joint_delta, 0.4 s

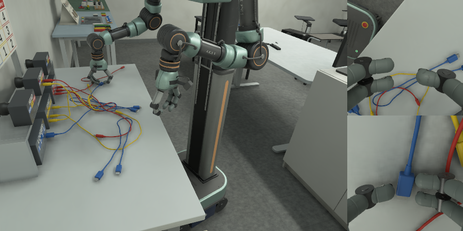R joints -9 20 87 16 -80 34, 346 -378 5, -4 -7 -100, 82 -57 0, 21, tips 0 -20 129, 12 19 131, -12 18 131. L joints -13 13 124 13 -105 -149, 352 273 171, 8 -1 -100, 92 39 7, 24, tips 0 21 129, 12 -20 131, -12 -20 130. Torso joints 887. Base. Camera 715 838 580, -49 -69 -53, -83 56 5

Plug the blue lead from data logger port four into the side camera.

R505475500444492507502t500499500i500501500m500501500 L499500500500500500501t500501500i500500500m500500500 B500500500
